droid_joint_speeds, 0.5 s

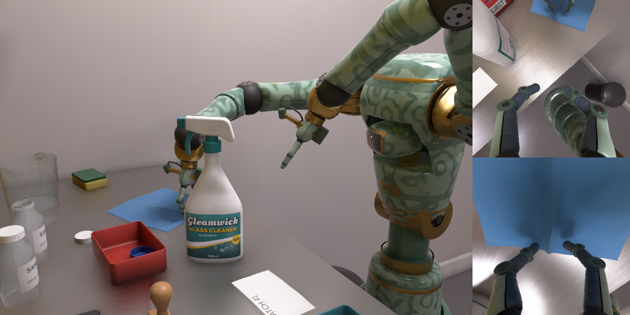R joints 92 43 -99 80 -95 79 -1, 481 -220 23, 5 -6 -100, -78 -63 0, 26, tips 0 -19 96, 0 18 97. L joints 145 15 -126 129 -92 32 -21, 329 -48 156, 35 -36 -87, -71 -71 0, 26, tips 0 19 97, 0 -18 97. Torso joints 363. Camera 783 628 405, -43 -86 -28, -89 45 -1

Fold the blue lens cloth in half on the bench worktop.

[0.14, 0.04, 0.01, -0.27, -0.07, 0.11, -0.21, 0.68, 0.000, 0.000, 0.000, 0.000, 0.000, 0.000, -0.07, -0.09, -0.04, -0.11, -0.08, -0.08, 0.00, 0.69, 0.000, 0.000, 0.000, 0.000, 0.000, 0.000, 0.000]
